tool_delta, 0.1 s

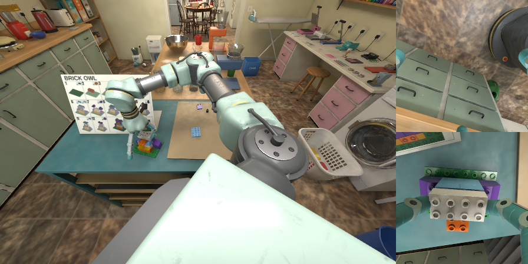R -249 487 371, 0 100 1, 75 1 -66, 115, tips 0 -48 145, 32 19 146, -96 56 128. L -521 340 -226, 0 100 0, 59 0 81, 142, tips 0 82 147, 71 -41 147, -71 -41 147. Base. Head -54 50. Camera 1434, 0 77 64, 100 0 0

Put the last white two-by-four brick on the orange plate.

R500501502500500500485t500510499i493489497m499501499 L500500500 B500500500
